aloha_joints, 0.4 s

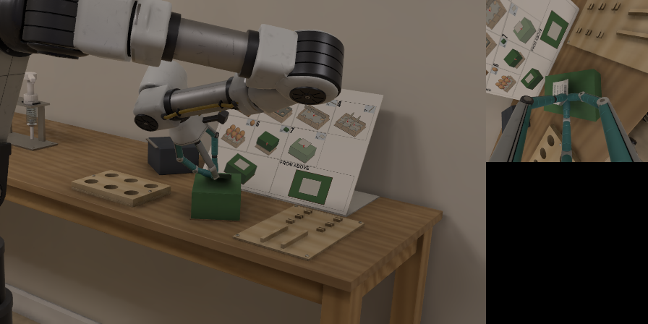R joints 80 60 -116 141 16 -77 -75, 519 -189 95, 64 -3 -77, -77 10 -63, 0, tips 0 -6 199, 4 3 199, -5 2 199. Torso joints 371. Base. Camera -795 -968 553, 85 45 -27, 48 -87 5
[1.388, 1.044, -2.025, 2.454, 0.276, -1.342, -1.310, 0.00, 0.000, -0.006, 0.199, 0.004, 0.003, 0.199, -0.005, 0.002, 0.199, 0.371, 0.000, 0.000, 0.000]

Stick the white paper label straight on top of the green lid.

[1.409, 1.021, -2.018, 2.449, 0.353, -1.366, -1.337, 0.06, 0.000, 0.007, 0.194, -0.012, -0.007, 0.192, 0.013, -0.008, 0.191, 0.371, 0.000, 0.000, 0.000]
